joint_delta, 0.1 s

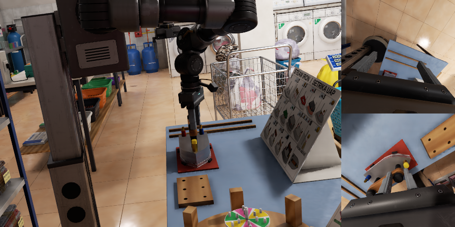R joints 85 7 -116 125 -70 -19 59, 331 -92 148, 0 0 -100, -55 -84 0, 32. L joints 124 65 -122 136 -80 9 67, 360 401 328, 0 0 -100, 100 -2 0, 110. Torso joints 877. Base. Camera 50 -1379 582, 15 95 -28, 97 -19 -12

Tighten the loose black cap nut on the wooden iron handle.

R499483504489497506509500 L500502499499500500497500 B500500500
